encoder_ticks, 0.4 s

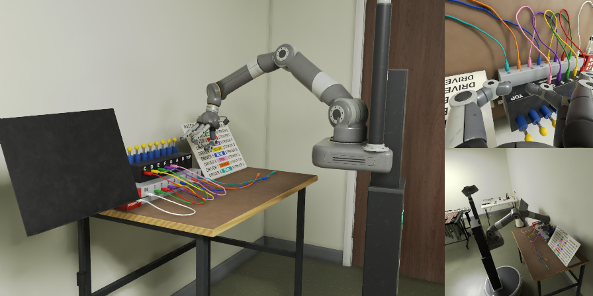R joints 33 51 22 71 -14 73 -118, 720 -129 173, 9 37 -92, 22 90 38, 24, tips 0 -25 158, 30 121 161, 0 23 160, -30 122 159. Torso joints 786. Base. Camera -202 1986 545, 36 -92 -16, -93 -37 1
2422,2631,2299,2858,1887,2880,710,24,0,-25,158,30,121,161,0,23,160,-30,122,159,786,0,0,2048

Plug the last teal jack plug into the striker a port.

2416,2551,2185,2949,1862,2809,908,24,0,-25,158,30,125,157,0,22,160,-30,125,157,786,0,0,2048
